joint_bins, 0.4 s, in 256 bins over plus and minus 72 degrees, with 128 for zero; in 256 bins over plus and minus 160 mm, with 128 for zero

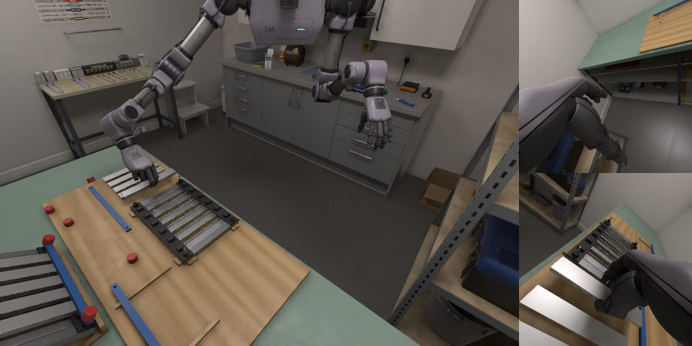R joints 6 44 71 78 -65 -68, 434 -516 62, 0 0 -100, 71 71 0, 26, tips 15 26 124, 22 67 125, 5 67 126, -11 40 61, -27 38 56. L joints -5 -4 131 -3 -89 -2, 410 260 214, 0 0 -100, -100 0 0, 96, tips 15 12 123, 26 -105 124, 5 -106 125, -16 -106 122, -40 -102 103. Torso joints 655. Base. Camera 1172 -173 634, -80 6 -60, 6 100 2

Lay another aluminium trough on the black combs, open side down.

136 120 138 113 121 144 30 128 128 128 128 128 128 128 128 128 128 129 126 128 129 126 128 128 128 128 128 128 255 128 128 128 128 128 128 128 128 128 128 128 128 128 128 128 128 128 128 128
